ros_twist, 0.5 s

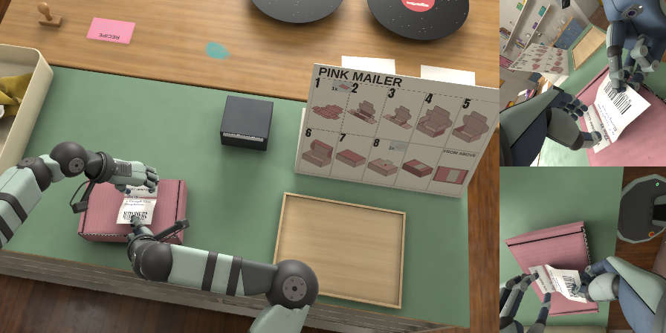R 505 -13 104, 82 48 -31, -35 1 -94, 0, tips 12 36 105, 20 44 105, 6 45 105, -8 36 46. L 583 -11 94, 0 0 -100, -15 99 0, 40, tips 13 -13 104, 18 -66 105, 3 -66 106, -10 -66 102. Base. Camera 224 -263 1100, 38 0 -92, 1 -100 1

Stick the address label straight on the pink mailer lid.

right_twist: {linear: {x: 0.000, y: 0.000, z: 0.000}, angular: {x: 0.00, y: 0.00, z: 0.00}}
right_gripper: {position: 0.000}
right_thumb: {thumb_x: 0.000, thumb_y: 0.000, thumb_z: 0.000}
right_index: {index_x: 0.000, index_y: 0.000, index_z: 0.000}
right_middle: {middle_x: 0.000, middle_y: 0.000, middle_z: 0.000}
right_ring: {ring_x: 0.000, ring_y: 0.000, ring_z: 0.000}
left_twist: {linear: {x: -0.001, y: -0.001, z: 0.010}, angular: {x: 0.00, y: 0.00, z: 0.00}}
left_gripper: {position: 0.040}
left_thumb: {thumb_x: 0.000, thumb_y: 0.000, thumb_z: 0.000}
left_index: {index_x: 0.000, index_y: 0.000, index_z: 0.000}
left_middle: {middle_x: -0.002, middle_y: 0.001, middle_z: -0.002}
left_ring: {ring_x: 0.000, ring_y: 0.000, ring_z: 0.000}
cmd_vel: {linear: {x: 0.000, y: 0.000}, angular: {z: 0.000}}
